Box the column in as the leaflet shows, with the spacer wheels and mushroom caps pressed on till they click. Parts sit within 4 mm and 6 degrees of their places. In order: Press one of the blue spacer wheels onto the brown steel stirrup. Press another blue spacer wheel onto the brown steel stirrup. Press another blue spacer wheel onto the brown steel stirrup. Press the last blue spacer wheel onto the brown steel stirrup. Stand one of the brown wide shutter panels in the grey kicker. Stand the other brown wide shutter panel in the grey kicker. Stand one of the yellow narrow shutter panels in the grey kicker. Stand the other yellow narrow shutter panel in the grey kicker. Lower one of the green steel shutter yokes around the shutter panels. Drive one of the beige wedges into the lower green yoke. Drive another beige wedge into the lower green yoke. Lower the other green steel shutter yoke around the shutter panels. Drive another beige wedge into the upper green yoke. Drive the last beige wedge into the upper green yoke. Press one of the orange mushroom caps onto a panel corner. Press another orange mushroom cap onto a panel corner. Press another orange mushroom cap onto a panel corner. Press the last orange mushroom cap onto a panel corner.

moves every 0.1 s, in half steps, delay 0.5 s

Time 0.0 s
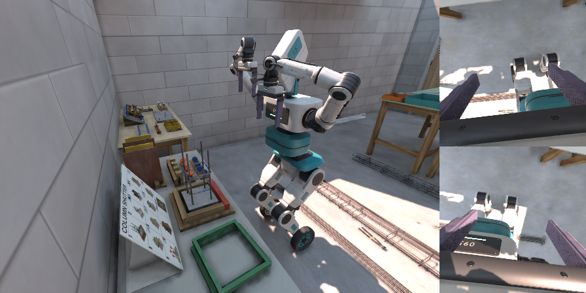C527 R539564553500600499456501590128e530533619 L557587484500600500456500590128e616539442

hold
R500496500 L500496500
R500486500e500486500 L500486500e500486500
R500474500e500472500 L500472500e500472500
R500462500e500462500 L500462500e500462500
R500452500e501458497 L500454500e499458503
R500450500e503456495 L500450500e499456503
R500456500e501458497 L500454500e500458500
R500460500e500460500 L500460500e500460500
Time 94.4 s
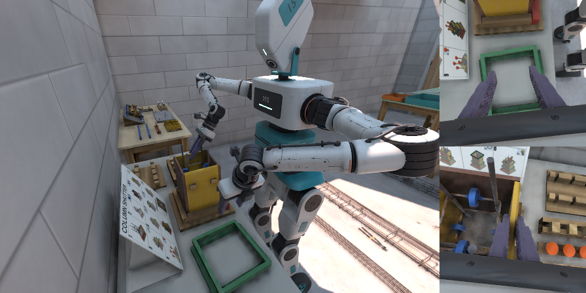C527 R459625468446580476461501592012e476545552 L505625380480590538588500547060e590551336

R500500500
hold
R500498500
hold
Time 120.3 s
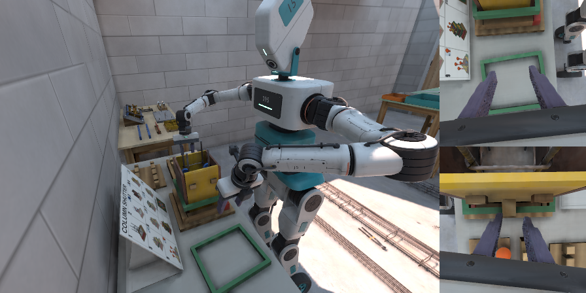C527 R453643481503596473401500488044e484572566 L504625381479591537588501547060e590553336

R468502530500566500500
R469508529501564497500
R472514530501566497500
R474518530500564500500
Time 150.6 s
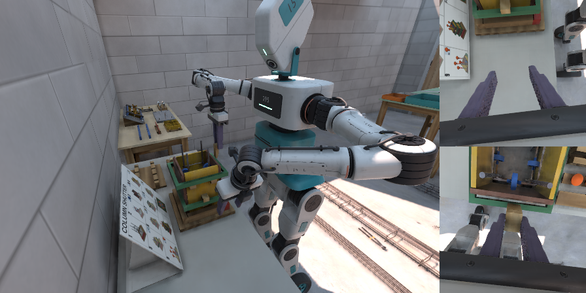C527 R496608462500600501460500592027e473539532 L504626380480591537588500547060e590555336

R497536497
R497538497499500503500
R499536498
R499532498
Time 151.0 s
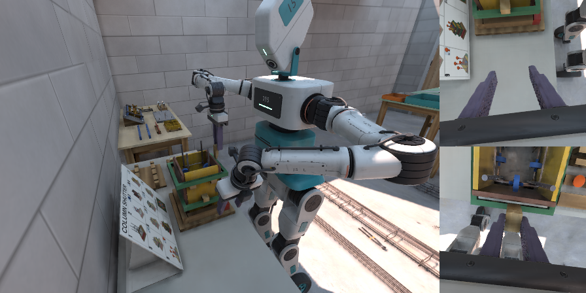C527 R496609461500600500460500592027e473540532 L504626380480590538588500547060e590555336

R498528501
R500524500
R502520499
R502516499
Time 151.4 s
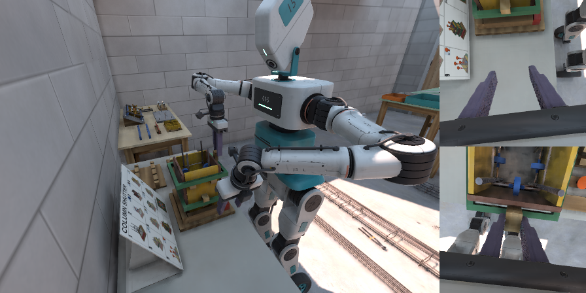C527 R495617461499600499461500592027e472544532 L504626380480591538588500547060e590555336

R502516499
R502516499
R503510501
R501504502
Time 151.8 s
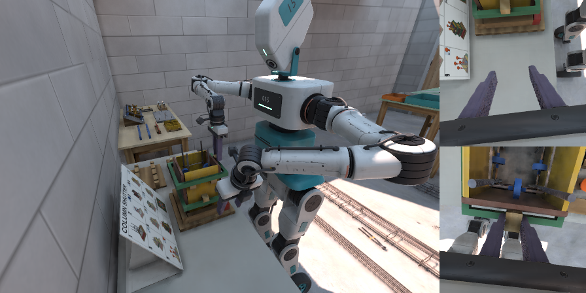C527 R495623460498600499461500592027e471547531 L504626380480591538588500547060e590555336

hold
hold
R501500502500500500515
R500500500500500500511
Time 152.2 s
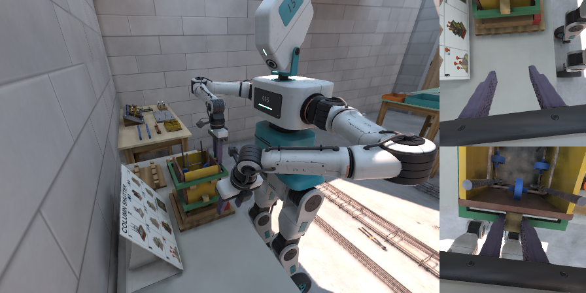C527 R495626460498600499461500592027e471548531 L504626380480591538588500547060e590555336

hold
hold
hold
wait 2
R500500500
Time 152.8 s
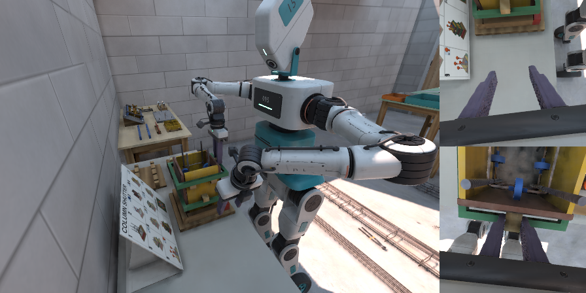C527 R495626460499600499461501592038e471548531 L504626380480590538588500547060e590555336

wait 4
R506470504e503478503
R509440514e506462517
R500436552e512466557
R487448595
R464468615
R443488615
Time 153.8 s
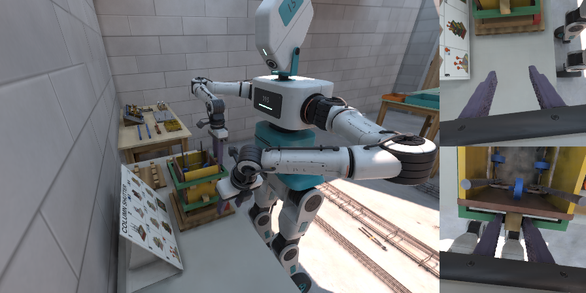C527 R496623461499600499461501592038e471547531 L504626380480591538588500547060e590555336

R424502603
R412514590504500499506
R405530584e543520566
R403544578502500499500
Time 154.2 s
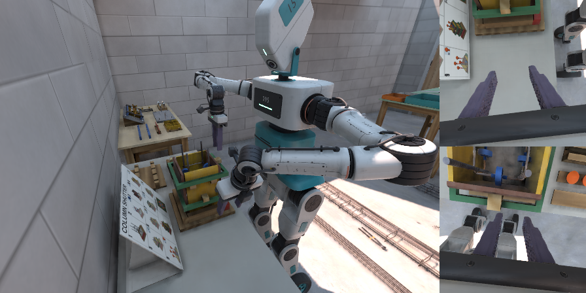C527 R492612478498600498461501592038e477543552 L504626380480590538588500547060e590555336

R404550574
R404554572
R402552572503500501500
R402550572
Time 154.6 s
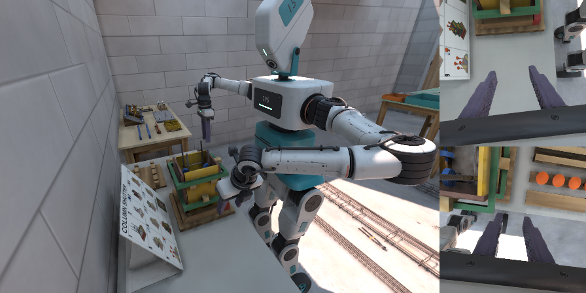C527 R475615499500600499461501592038e488548573 L504626380480590538588500547060e590555336

R398550573e494508494
R395550572
R395552572
R398560569503500501500
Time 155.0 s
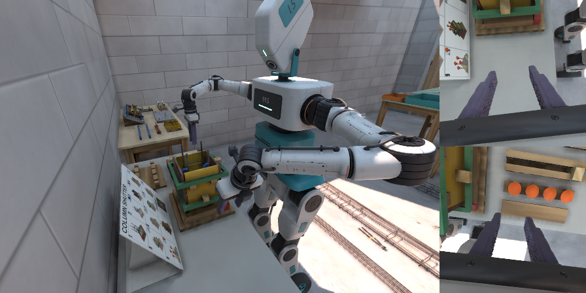C527 R454625515501600499461502592044e492553579 L504625380480590538588500547060e590556336

R412578558
R432592543
R461586528
R485566513
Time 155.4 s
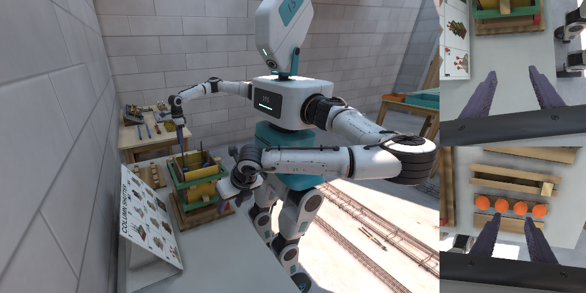C527 R432636531501600499461502592044e490556577 L504626380480591538588500547060e590555336

R496536506e498508492
hold
R498500501
hold
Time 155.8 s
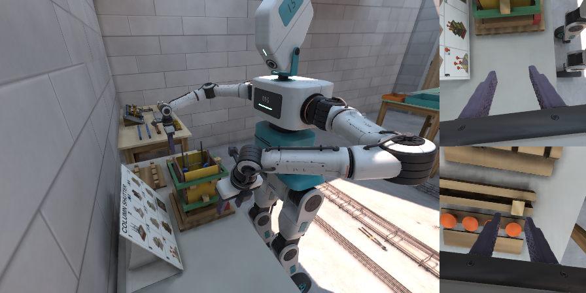C527 R418654541502600499461502592044e483564567 L504626380480591537588500547060e590555336

hold
hold
R501526502
R501550502
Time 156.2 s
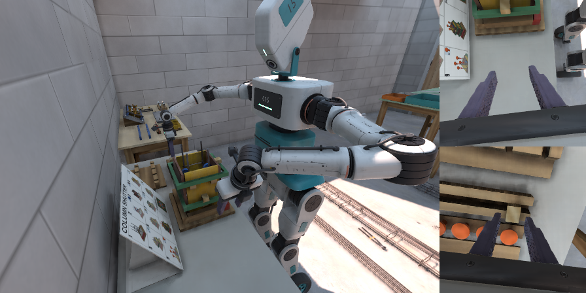C527 R417658541501600500461500592044e483565566 L504626380480590538588500547060e590555336

R501550502501498502500
R499538503501498502460
R499522503500500500460
R500508500500500500460
hold
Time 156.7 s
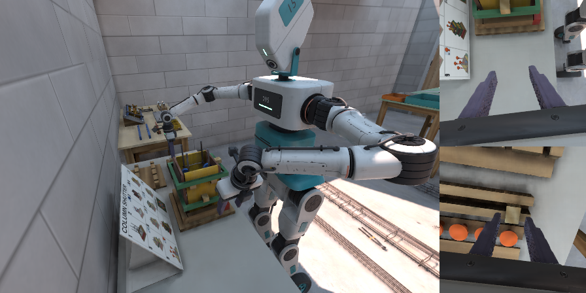C527 R417664542501600500461500592044e482567565 L504626380480590538588500547060e590555336

R500498500500500500462
hold
R500500500
hold
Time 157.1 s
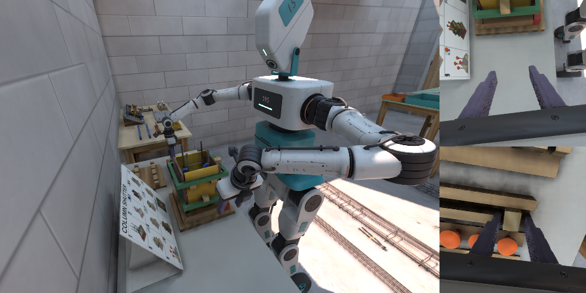C527 R417669542500600500460500592038e482570563 L504626380480591538588500547060e590555336

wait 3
R500478500
R500454500
R500432500
R499418498500496500500e509458522
R498408488500470500500
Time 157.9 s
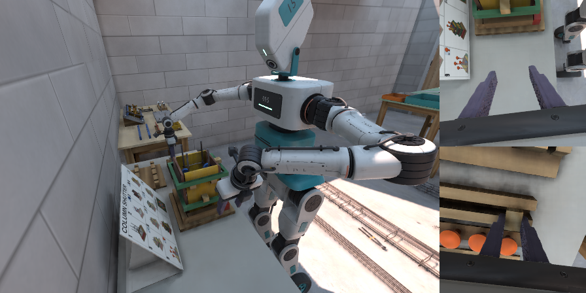C527 R417669542500600500460500592027e482570563 L504626380480590538588500547060e590555336

R499406477499442498500
R497406472499430498500
R494408470499430498500
R499408465502430499500
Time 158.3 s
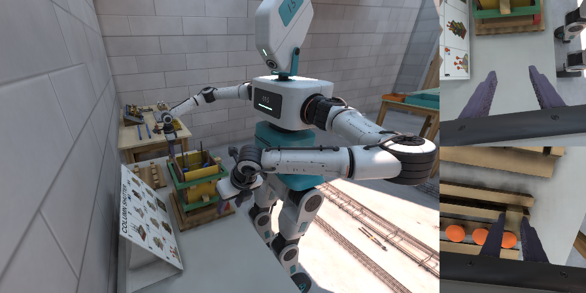C527 R417658542500600500460500591027e483563568 L504626380480590538588500547060e590555336

R502412455502430499500e492464484
R507422443500428500500e489468478
R509434432499428498500e483474468
R512446427500430500500e482478466
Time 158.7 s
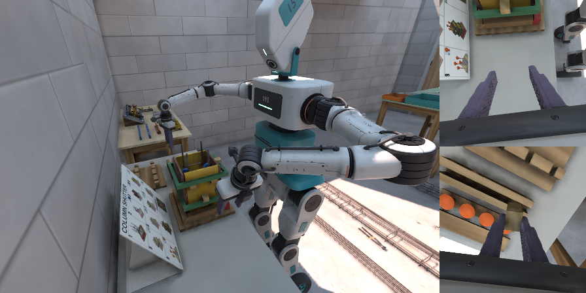C527 R416637537500600499425500566027e483556568 L504626380480590538588500547060e590555336

R514456422500430500500e484480463
R515468417500430500500
R510478415500430500500
R512488416500430500500
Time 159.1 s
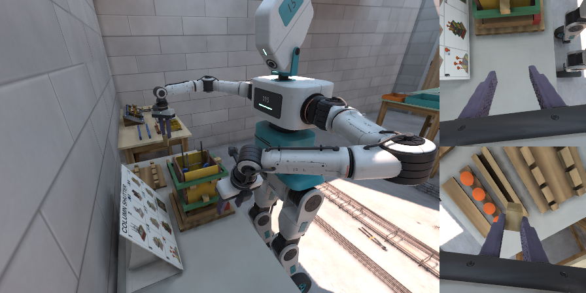C527 R417618527500600500401500517027e481550564 L504626380480591538588500547060e590555336

R515492417500430500500
R514492415498430501500e484492446
R514494413498430501500e484490440
R516492413498430501500
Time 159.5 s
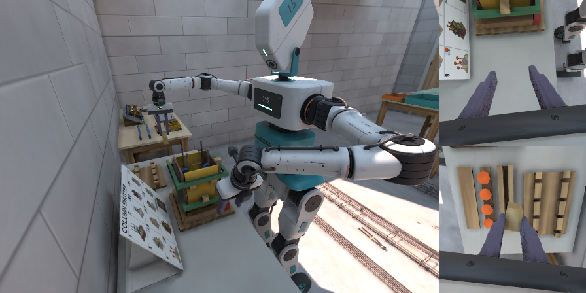C527 R419609508500600500407500463027e477546554 L504626380480591537588500547060e590555336

R518492414500430500500
R521492415500428500500
R526492413500430500500
R535492407498438501500e502490434
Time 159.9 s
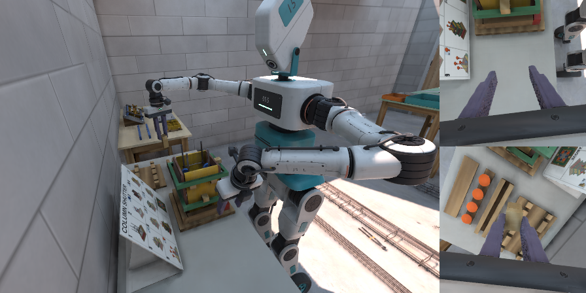C527 R422607489500600500439500420027e473545542 L504625380480591537588500547060e590555336

R542494396498446501500
R551498391500452500500
R554504396500458500500
R550514427498474501500
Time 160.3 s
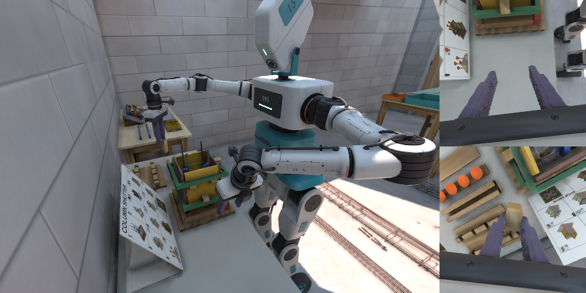C527 R426605470500600501490501400027e471545527 L504626380480591537588500547060e590555336

R540524462498488501500
R521518487
hold
R500500500
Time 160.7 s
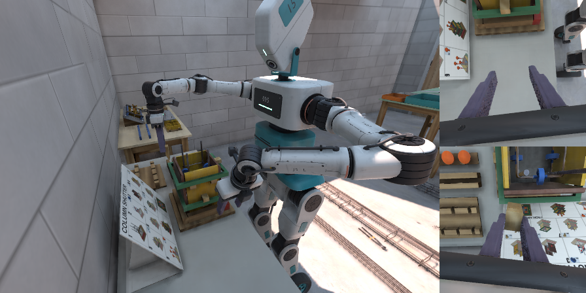C527 R436605446500600501531501405027e473544509 L504626380480591537588500547060e590555336

hold
R500502500
R500516500
R499530498e499506496
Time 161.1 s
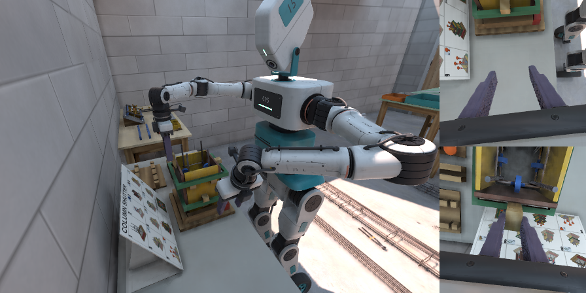C527 R442608438500600500539500408027e473546507 L504625380480591538588500547060e590555336

R499538498501498497500
R501538497
R502536499
R503532501
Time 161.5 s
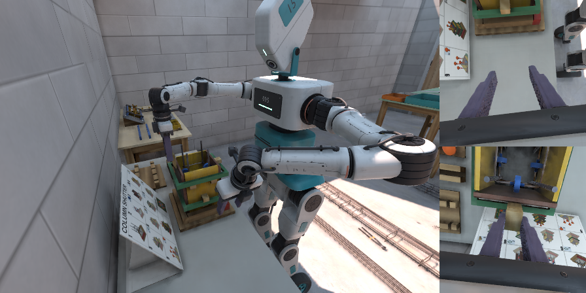C527 R442609438500600500539500408027e473547507 L504626380480590538588500547060e590555336

R503528501
R504526501
R500524500
R500520500
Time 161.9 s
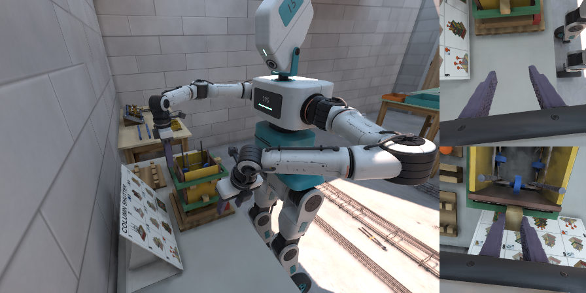C527 R443617438501600501540500408027e473550506 L504626380480591538588500547060e590555336

R497516499
R497516499
hold
hold
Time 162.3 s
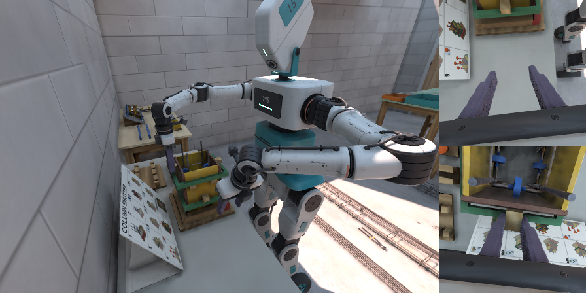C527 R443623438501600501540500408027e473553507 L504626380480590538588500547060e590555336

R499502498500500500515
R499502498500500500511
R497502499
hold
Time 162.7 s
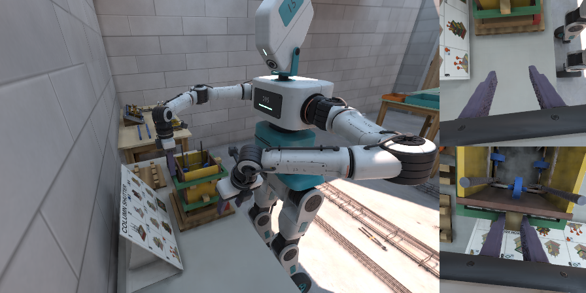C527 R443626438501600501540500408027e473555507 L504626380480590538588500547060e590555336

hold
hold
hold
hold
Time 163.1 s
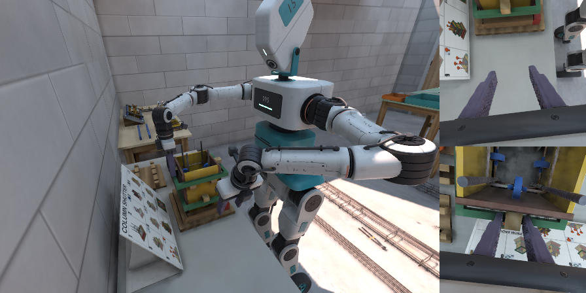C527 R443627438501600501540500408042e473555506 L504626380480590538588500547060e590555336

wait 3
R493472498
R485446501499504498500
R473444528501524496500
R463460561502546493500e492478532
R456476578503560489500e493482544
R458488583503566489500
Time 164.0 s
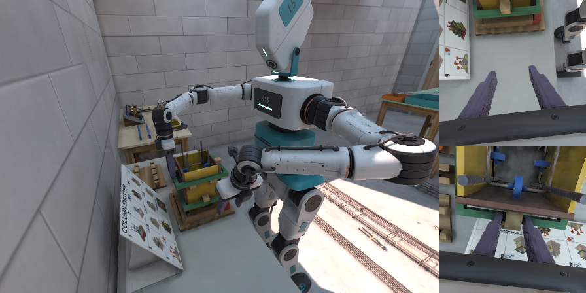C527 R443626438501600501540500408038e473554506 L504626380480591538588500547060e590555336

R468498588500566487500
R482508592498566488524
R501522592498568488500
R519532589496568489500
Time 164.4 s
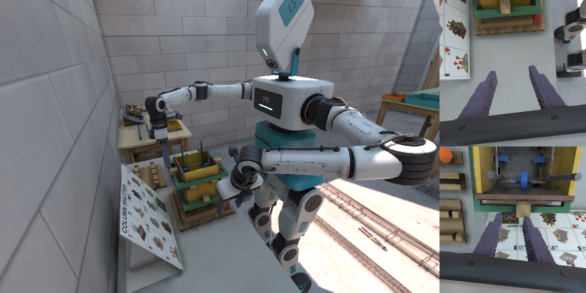C527 R436615446505600500517500401038e472549512 L504626380480590538588500547060e590555336

R531538582494566489500e517520623
R539544580492566490500e529516621
R542544577492568490500
R543542572491568492500
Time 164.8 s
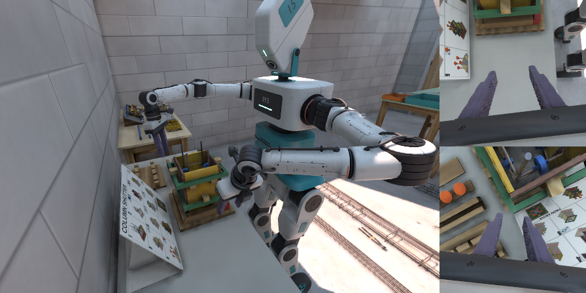C527 R431616467513599495465500406038e471552531 L504625380480590538588500547060e590556336

R538546570489566493500
R534556567489564493500
R531568557492554494500
R526580546493540498500
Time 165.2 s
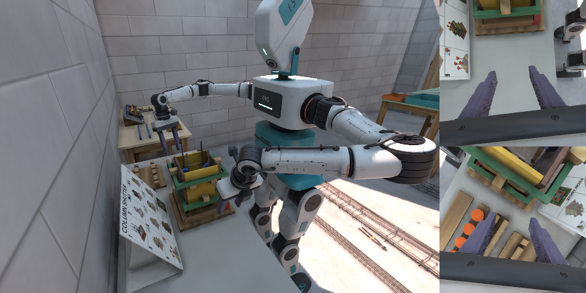C527 R438625485515597482423500436062e478556558 L504626380480590538588500547060e590555336

R514596531496520499500
R506606517e499522496
R502590508e486518483
R501562504
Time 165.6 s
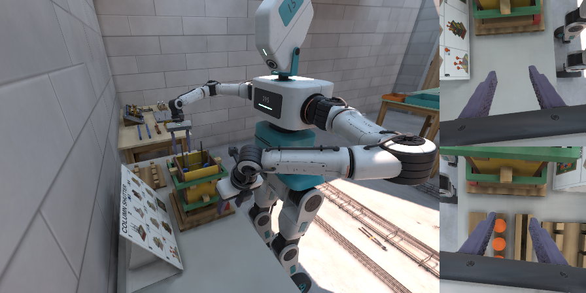C527 R447636500506595469402500481062e492561579 L504625380480590538588500547060e590555336

R501530502
hold
R500500500
hold
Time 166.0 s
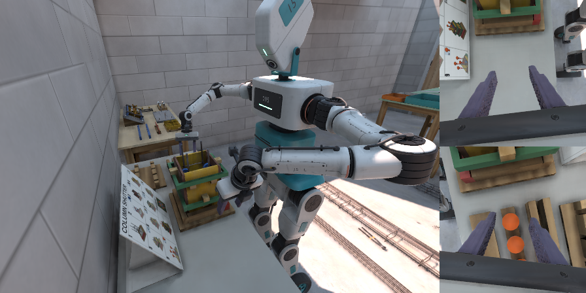C527 R450658506503594466400501494062e494565580 L504626380480590538588500547060e590555336

hold
hold
R499524503500502500500
R499548503
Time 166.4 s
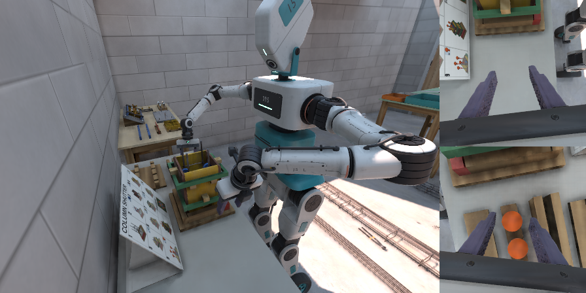C527 R450664507502594466400500494062e493567580 L504626380480590538588500547060e590555336

R501550502
R500536500500500500460
R501520497500500500460
R499508498501502502460
R500502500501500502460
R500502500500500500490
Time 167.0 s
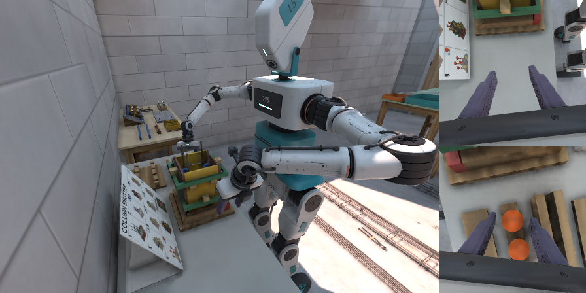C527 R450670507502594466400501495062e492570578 L504626380480591538588500547060e590555336

R500502500502500499490
R500502500502500499490
R500502500500500500500
hold
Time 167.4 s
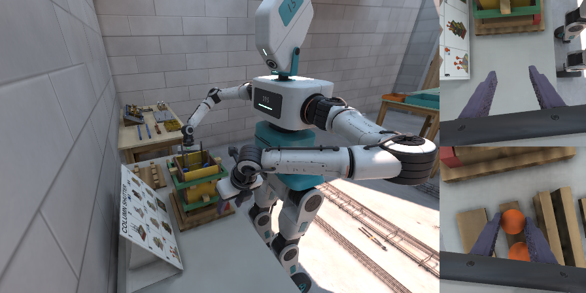C527 R450674507502594466400500495042e492571577 L504626380480590538588500547060e590555336

hold
hold
R498486501
R498470501
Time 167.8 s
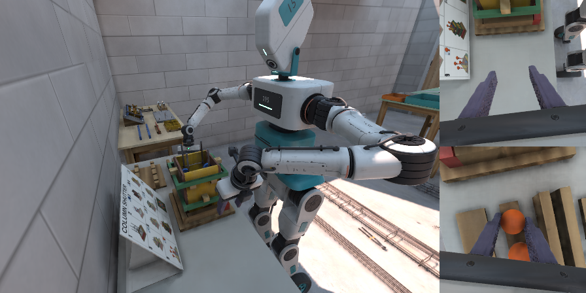C527 R450674507502594466400501495042e491571576 L504626380480590538588500547060e590555336

R499454498
R499440496
R498410486
R496386474e503464510
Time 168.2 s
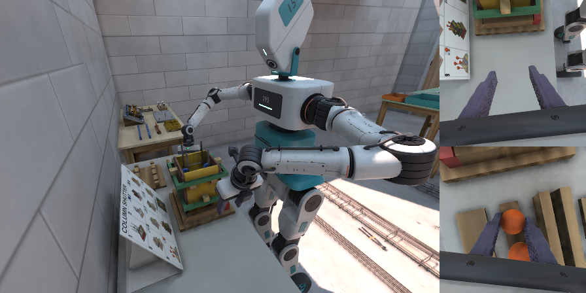C527 R450673507502594466400500495042e492570577 L504626380480591538588500547060e590555336

R500378473e499462504
R502380474e502468506
R500382475e498474501
R500382473e489472493
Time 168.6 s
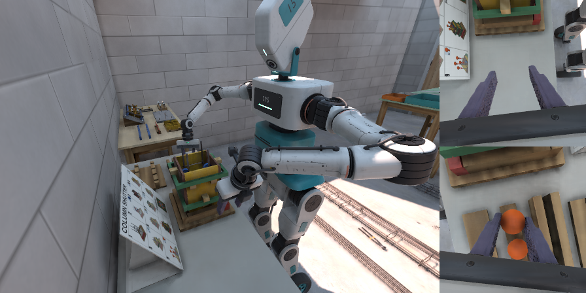C527 R450659505501594466400500495042e494566580 L504626380480591538588500547060e590555336

R498382469499498498500e484470482
R499384465e480468477
R500390449
R503398432
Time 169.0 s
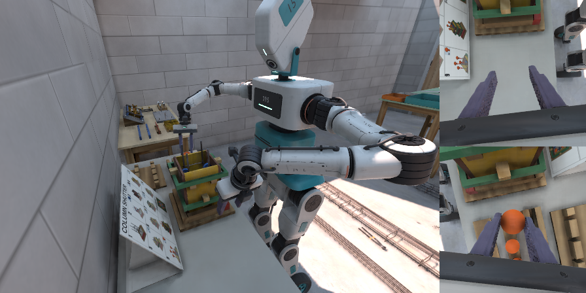C527 R449632500501594466400500495042e494558581 L504626380480591538588500547060e590555336

R506412416
R511426404
R515438392e459460413
R521448384e466458408
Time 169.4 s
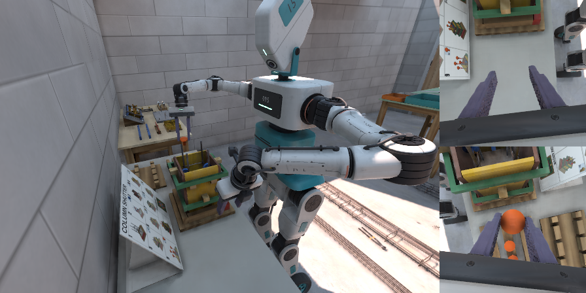C527 R449606491502594466400500495042e489551576 L504626380480591537588500547060e590555336

R529468383e472470408
R536484385e479478410
R541496388e486482412
R544508395e492488416
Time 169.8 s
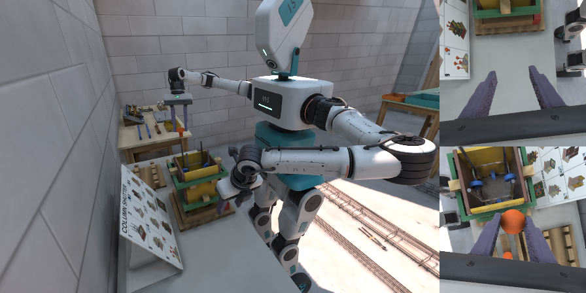C527 R451589470503594466400501494042e479543559 L504625380480591537588500547060e590555336

R531526429
R514536466
R503526491
hold
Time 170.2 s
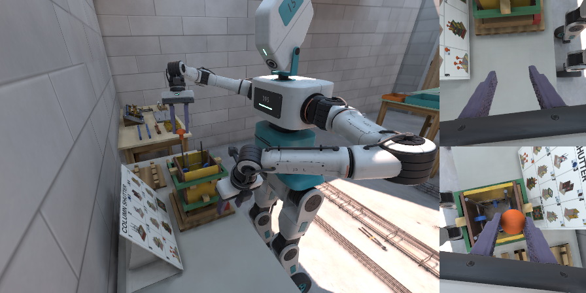C527 R458584444503594467400501494042e474537538 L504626380480591537588500547060e590555336

hold
hold
R500510500
R502522499
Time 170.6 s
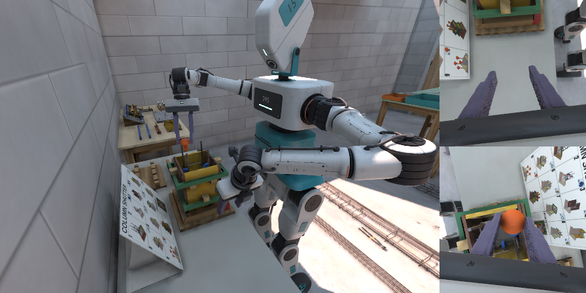C527 R463590434502594466400501494042e473538530 L504626380480591538588500547060e590555336

R502524499
R500518500
hold
R498506501
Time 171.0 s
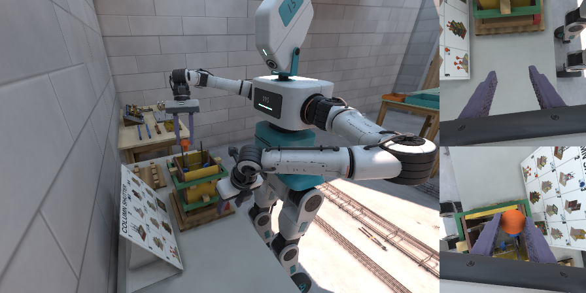C527 R463591434502594466400500494042e473539530 L504626380480590538588500547060e590555336

hold
hold
R500504500
R500502500
